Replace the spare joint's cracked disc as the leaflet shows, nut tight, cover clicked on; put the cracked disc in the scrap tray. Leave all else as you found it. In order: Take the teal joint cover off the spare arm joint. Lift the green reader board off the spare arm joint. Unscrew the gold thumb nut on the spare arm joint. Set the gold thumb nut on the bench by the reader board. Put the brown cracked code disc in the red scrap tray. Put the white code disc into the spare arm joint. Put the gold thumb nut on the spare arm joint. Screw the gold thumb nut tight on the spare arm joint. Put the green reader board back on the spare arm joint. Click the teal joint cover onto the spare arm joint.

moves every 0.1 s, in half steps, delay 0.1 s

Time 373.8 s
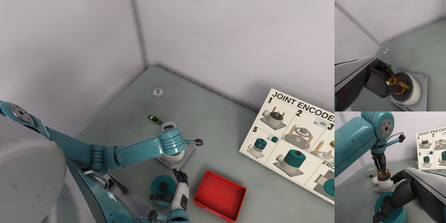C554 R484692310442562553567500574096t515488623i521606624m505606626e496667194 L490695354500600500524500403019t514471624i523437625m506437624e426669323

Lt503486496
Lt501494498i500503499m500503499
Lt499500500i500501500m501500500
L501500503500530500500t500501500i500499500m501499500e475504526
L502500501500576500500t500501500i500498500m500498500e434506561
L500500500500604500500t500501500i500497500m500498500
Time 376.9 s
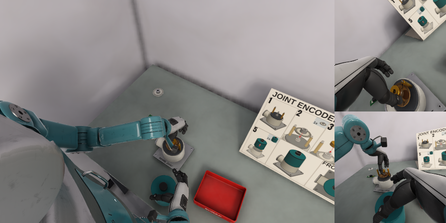C554 R483692310442562553567500574096t515488623i521606624m505606626e496666193 L496695358499600500441500420062t513497624i524420625m507420625e410667342

L521498515t505490501
L511500522t502488500
L500498524t499488500
L489498524t496489499
L479500520t494492499
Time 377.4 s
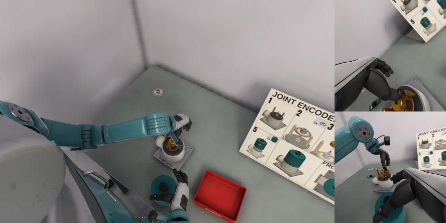C554 R484692310442562553567500574096t515488623i521606624m505606626e496666193 L499695362500600500441500419052t523487624i524420625m507420625e414666343

L472502512t492497500
L469502503t491502500
L471504492t491506501
L480504484t493509501
L489502478t496512501
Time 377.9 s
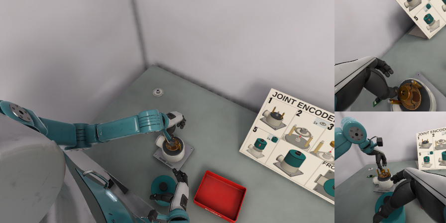C554 R484692310442562553567500574096t515488623i521606624m505606626e496666194 L493695364500600500441500419042t513477623i524420625m507420625e408666345

L501502474t500512501
L513500475t503511500
L521500480t506508500
L529500486t508504500
L529500496t510499501
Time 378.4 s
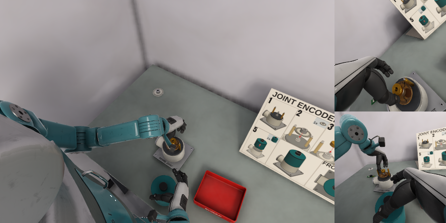C554 R483692310442562553567500574096t515488623i521606624m505606626e496666194 L494695359499600500441500419060t507495623i524420625m507420625e409667342

L530498506t510494501
L522498518t507490501
L511498522t504488500
L499498523t500487500
L489500524t497489500
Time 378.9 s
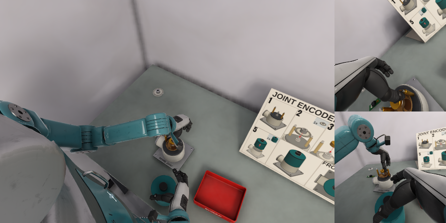C554 R484692310442562553567500574096t515488623i521606624m505606626e496666193 L499695361500600500441500419056t522491624i524420625m507420625e414666342

L479500520t494492500
L472502512t492496500
L470502501t490501500e472500510
L471504492t491506500
L480504484t493510500
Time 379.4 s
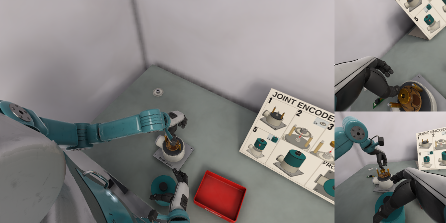C554 R484692310442562553567500574096t515488623i521606624m505606626e496666194 L494694364500600500441500419041t516475624i524420625m507420625e409666345

L489502478t496512501
L501502474t499513501
L511502474t502511501
L506500473t505509500
L496500471t508504500
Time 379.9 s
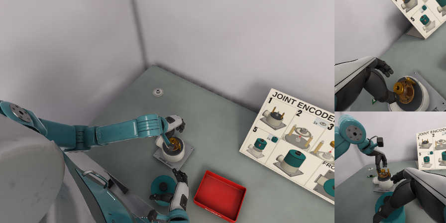C554 R483692310442562553567500574096t515488623i521606624m505606626e496666194 L493695359500600500441500419055t507490624i524420625m507420625e408667343

L492500480t508500500
L494500491t503496500
Lt501495500
hold
hold
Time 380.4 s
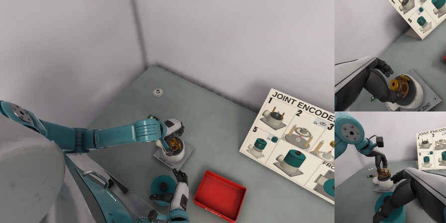C554 R484692310442562553567500574096t515488623i521606624m505606626e496666193 L492695356500600500441500419054t516488624i524420625m507420625e407668341

L506500509
L514500519
L520500516
L527498506
L528498505t501493500
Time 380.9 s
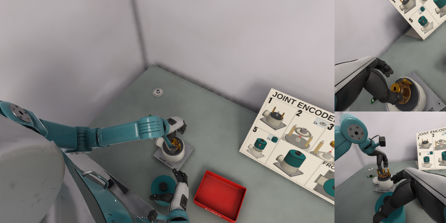C554 R483692310442562553567500574096t515488623i521606624m505606626e496666193 L494695358499600500441499419059t514494624i524420625m507420625e409667342

L529498510t502490500
L521498519t501488500
L510500524t499487500
L497500525t497489500
L487500525t496493500
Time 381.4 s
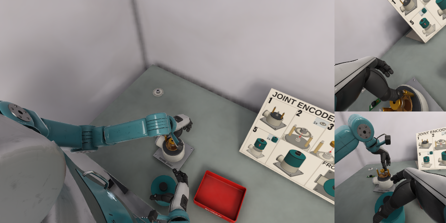C554 R484692310442562553567500574096t515488623i521606624m505606626e496666193 L500694361500600500441500419050t519485624i524420625m507420625e414666343

L488498521t494497500
L498494518t494501500
L503484507t497504500
L496476495t501506500
L475480466
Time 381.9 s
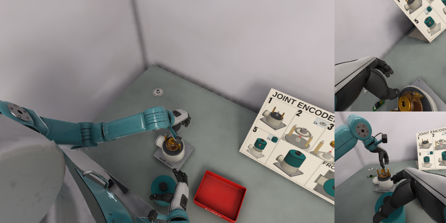C554 R484692310442562553567500574096t515488623i521606624m505606626e496666194 L498692365500600500441500419047t513482624i524420625m507420625e414666345

L450492434t502504500e462514481
L454500439
L479500471t500501500
hold
hold
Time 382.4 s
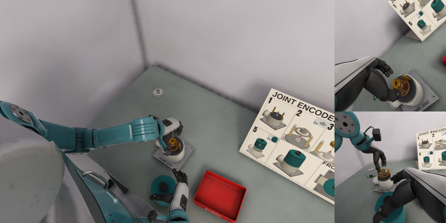C554 R483692310442562553567500574096t515488623i521606624m505606626e496666193 L490690354500600500441500419052t515486624i524420625m507420625e407668342

L500518500500504500500t500499500i500501500m500501500
L500530500500508500500t500493500i500506500m500506500
L500524500500516500500t500489500i500511500m500511500
L500508500500528500500t500493500i500503500m500502500
L500500500500548500500t500501500i500500501m500501500
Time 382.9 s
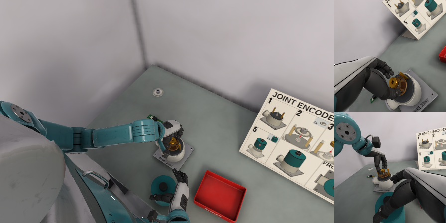C554 R484692310442562553567500574096t515488623i521606624m505606626e496666193 L491694354500600500434500425037t515479624i524428625m507427625e405668342

L500500500498568499500t500498500i500503500m500504500
L499500502498584499500t500494499m500504499
L499500502498588499500t501483496i499509498m499508498
L501498503498558499500t500498500i500501500m500502500
L502498501498522499500t500496499i500503499m500503500
